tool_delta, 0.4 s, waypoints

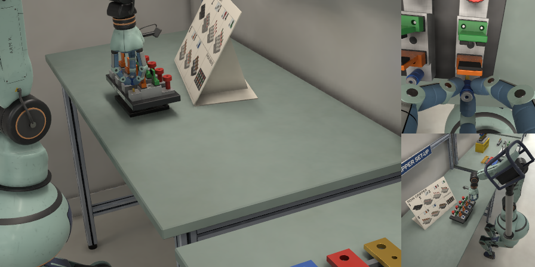R -222 603 1627, 2 100 2, -5 2 -100, 9, tips 0 -14 146, 10 6 145, -10 6 145. Base. Camera 724, -3 43 90, 100 6 0

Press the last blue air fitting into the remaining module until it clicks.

R500500502501500500491t500512494i489491492m511491493 B500500500
